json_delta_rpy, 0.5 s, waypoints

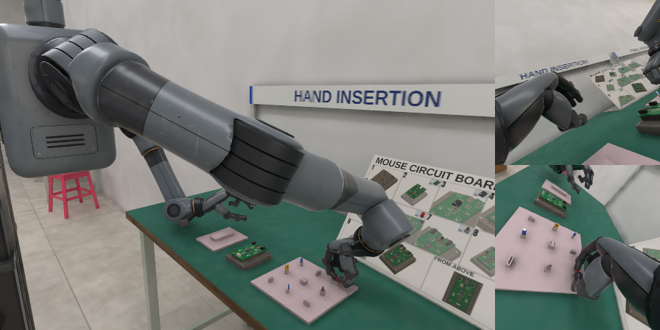R 548 -333 19, -1 5 -100, 30 95 5, 0, tips 17 37 108, 25 54 109, 6 44 72, -13 41 64. L 520 14 86, 70 -54 -47, -45 17 -88, 26, tips 17 -26 124, 25 -68 125, 6 -68 124, -13 -41 66. Base. Camera -1 -754 460, 55 80 -24, 82 -57 0

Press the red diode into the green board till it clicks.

{"right": {"position": {"x": -0.9, "y": 0.9, "z": 15.4}, "thumb": {"thumb_x": 0.7, "thumb_y": 2.5, "thumb_z": -0.5}, "index": {"index_x": 0.0, "index_y": -1.2, "index_z": -0.6}, "middle": {"middle_x": 0.0, "middle_y": 0.0, "middle_z": -1.0}, "ring": {"ring_x": 0.0, "ring_y": 0.0, "ring_z": -1.5}}, "left": {"position": {"x": -0.1, "y": 0.2, "z": 0.1}, "thumb": {"thumb_x": 0.0, "thumb_y": 0.2, "thumb_z": 0.0}, "index": {"index_x": 0.1, "index_y": 0.1, "index_z": 0.0}, "middle": {"middle_x": 0.0, "middle_y": -0.4, "middle_z": 0.2}, "ring": {"ring_x": 0.0, "ring_y": 0.0, "ring_z": 0.1}}, "base": {"forward": 0.1, "left": 0.0, "turn_left": 0.0}}
